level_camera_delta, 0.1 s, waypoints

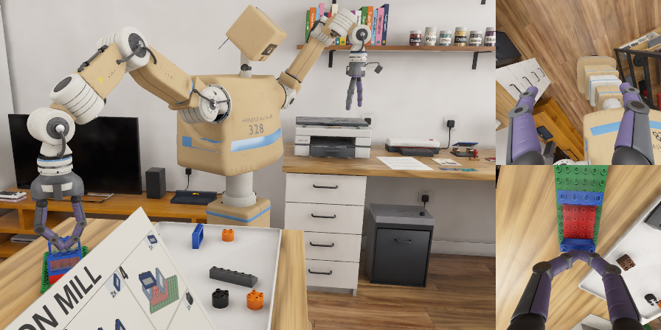R -363 349 744, 0 100 0, 91 0 41, 0, tips 0 -5 145, 0 5 146. L 380 130 1447, 0 100 0, -50 0 -87, 126, tips 0 75 146, 0 -74 147. Base. Camera 437, 0 24 97, 100 -1 0

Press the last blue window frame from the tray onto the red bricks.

R502496502500500500500t500523487i500466478 L502500502500500500500 B500500500
